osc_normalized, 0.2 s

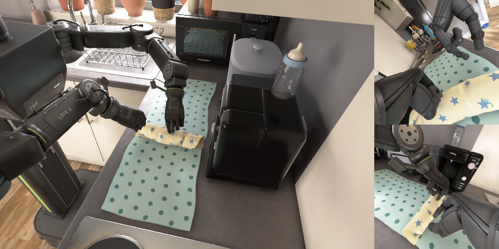R 451 -7 101, -2 43 -90, 100 2 -1, 6, tips 12 26 105, 13 52 105, 6 36 62, -8 34 55, -18 33 50. L 554 14 64, 1 -14 -99, -21 97 -14, 0, tips 18 -37 67, 14 -40 105, 5 -37 63, -8 -34 56, -19 -32 50. Camera 709 -511 615, -13 71 -69, 98 21 3

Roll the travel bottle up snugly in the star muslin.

[0.000, 0.000, 0.000, 0.000, 0.000, 0.000, 0.86, 0.000, 0.000, 0.000, 0.000, 0.000, 0.000, 0.000, 0.000, 0.000, 0.000, 0.000, 0.000, 0.000, 0.000, 0.000, 0.000, 0.000, 0.000, 0.000, 0.000, 0.000, 1.00, 0.000, 0.000, 0.000, 0.000, 0.000, 0.000, 0.000, 0.000, 0.000, 0.000, 0.000, 0.000, 0.000, 0.000, 0.000]
